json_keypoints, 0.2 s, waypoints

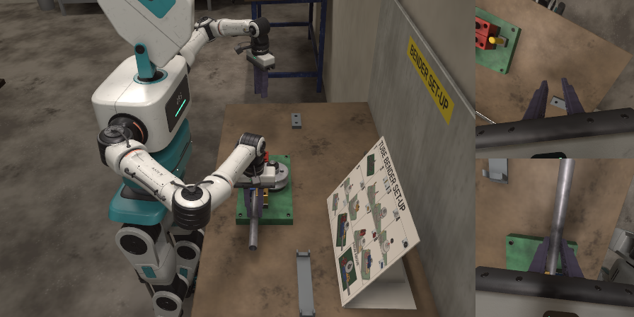R 394 -126 69, 0 -1 -100, -99 -14 0, 24. L 332 391 206, 0 0 -100, -66 75 0, 30. Base. Camera 602 -1100 1038, -20 77 -60, 98 21 -6
{"right": {"points": [394.1, -125.4, 189.2, 415.5, -123.3, 69.1, 371.9, -129.4, 69.3]}, "left": {"points": [331.7, 390.6, 326.3, 315.6, 409.5, 206.2, 348.9, 371.6, 206.3]}, "base": [0.0, 0.0, 0.000]}

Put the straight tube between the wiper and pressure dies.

{"right": {"points": [393.6, -119.8, 192.2, 403.0, -119.2, 72.1, 383.2, -122.0, 72.2]}, "left": {"points": [331.6, 390.6, 329.3, 315.6, 409.5, 209.2, 348.9, 371.7, 209.4]}}
